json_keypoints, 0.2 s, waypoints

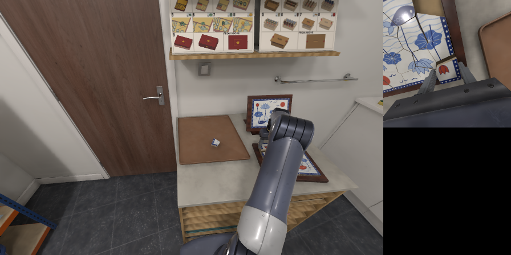R 565 -352 869, 0 0 -100, 15 99 -1, 56. Base. Camera 27 144 1492, 77 -7 -63, -10 -100 0
{"arm": {"points": [565.5, -351.7, 989.4, 559.6, -389.8, 869.6, 570.8, -314.8, 869.2]}, "base": [0.0, 0.0, 0.000]}

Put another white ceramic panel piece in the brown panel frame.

{"arm": {"points": [563.6, -351.5, 987.4, 558.4, -384.7, 867.6, 568.1, -319.5, 867.3]}, "base": [0.0, 0.1, 0.000]}
